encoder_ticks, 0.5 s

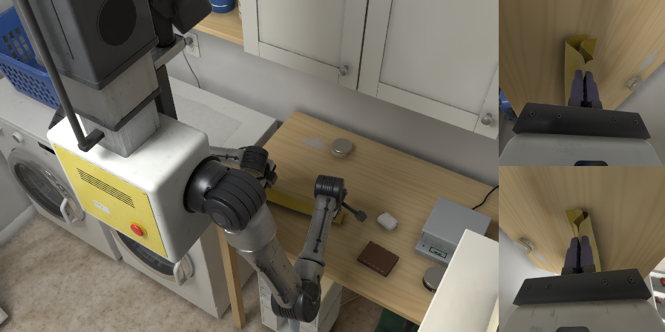R joints 0 21 -9 110 18 -86 -79, 443 -286 96, 34 2 -94, -94 -6 -35, 3. L joints 35 8 -74 95 16 -92 -12, 425 -50 96, 35 2 -94, 93 6 35, 3. Torso joints 591. Base. Camera -473 -668 1402, 53 40 -75, 55 -83 -6
2048,2288,1949,3302,2249,1070,1152,3,2451,2142,1201,3124,2233,1003,1909,3,591,0,0,2048

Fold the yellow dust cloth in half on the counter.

1843,2275,1978,3309,2165,1440,1145,4,2368,2148,1058,3111,1953,1063,2058,2,591,0,0,2048
